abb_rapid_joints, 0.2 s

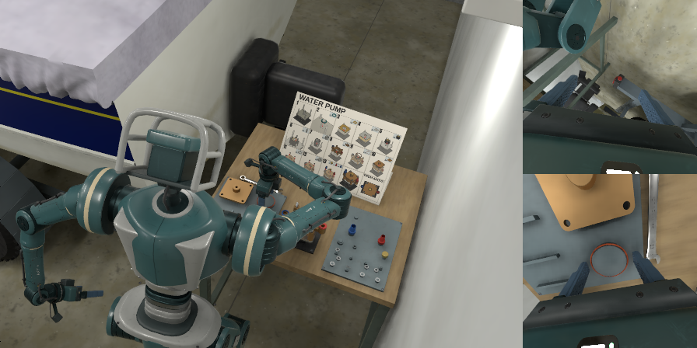R joints 75 34 -92 92 -103 81 -26, 479 -146 831, 0 0 -100, 99 -10 0, 78. L joints 5 56 -119 62 -103 -66 -159, 82 390 557, 61 -46 -64, 18 87 -46, 110. Torso joints 385. Base. Camera -761 -391 2283, 67 15 -72, 27 -96 6
T_ROB_R: MoveAbsJ [75.4,34.4,-91.6,91.8,-102.5,80.6,-25.6], vmax, fine, tool0;
T_ROB_R: g_MoveTo 78.3;
T_ROB_L: MoveAbsJ [4.9,56.3,-119.3,61.9,-103.5,-66.2,-158.5], vmax, fine, tool0;
T_ROB_L: g_MoveTo 110.0;
Set_torso [385.5];
Set_base [0.0,0.0,0.0];

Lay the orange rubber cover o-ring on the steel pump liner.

T_ROB_R: MoveAbsJ [75.2,34.4,-91.7,91.9,-102.7,80.4,-25.5], vmax, fine, tool0;
